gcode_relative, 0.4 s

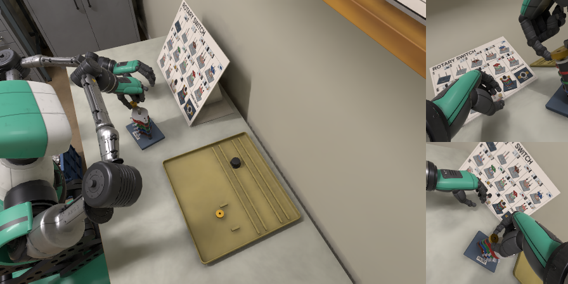R 487 105 132, 0 0 -100, 97 25 0, 9, tips 11 29 125, 18 62 126, 7 45 70, -10 42 62, -22 41 56. L 569 224 78, 50 -43 -75, -75 22 -63, 20, tips 15 -30 124, 21 -64 125, 4 -65 125, -12 -65 122, -27 -67 109. Base. Camera 432 -577 806, 27 51 -82, 89 -45 2

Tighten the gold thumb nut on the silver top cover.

T1 G91 G1 X0.0 Y0.0 Z0.0 A0.0 B0.0 C0.0 S16.3
T1 M100 (thumb) -2.8 -15.4 2.4
T1 M100 (index) -1.2 15.4 3.1
T2 G91 G1 X0.0 Y0.0 Z0.0 A0.0 B0.0 C0.0 S20.0
